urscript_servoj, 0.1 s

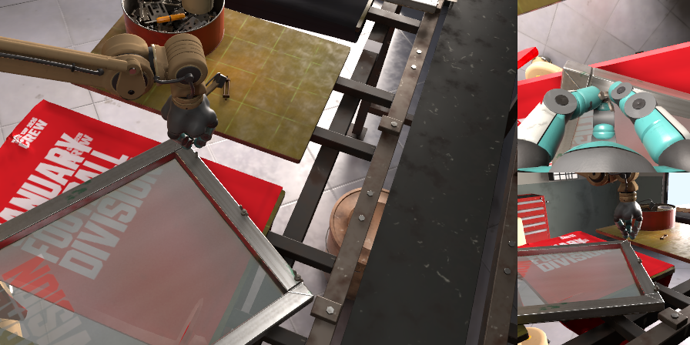R joints 10 64 113 0 90 79, 756 -130 71, 0 0 -100, 2 -100 0, 7, tips 0 -13 117, 15 9 122, -9 5 120. Torso joints 228. Camera 542 -850 1001, 27 52 -81, 92 -39 6
servoj([0.1772, 1.1137, 1.9689, 0.0008, 1.5686, 1.3781])
rq_move(242)
set_thumb([0.000, -0.013, 0.117])
set_index([0.015, 0.009, 0.122])
set_middle([-0.009, 0.005, 0.120])
set_torso([0.228])

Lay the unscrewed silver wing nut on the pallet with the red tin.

servoj([0.1210, 1.0537, 1.9920, 0.0008, 1.5692, 1.5826])
rq_move(255)
set_thumb([0.000, -0.011, 0.115])
set_index([0.003, 0.002, 0.115])
set_middle([-0.003, 0.002, 0.116])
